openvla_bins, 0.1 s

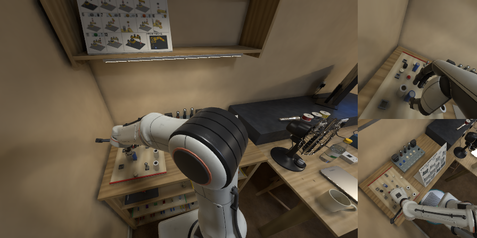R -295 192 752, -14 79 59, -4 -60 80, 41, tips 21 35 176, 34 98 178, 9 98 178, -14 57 94, -30 56 84. Base. Camera 1545, 0 -80 -61

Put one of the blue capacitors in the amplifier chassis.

128 129 129 128 128 128 77 128 128 128 128 128 128 128 128 128 128 128 128 128 128 128 128 128 128
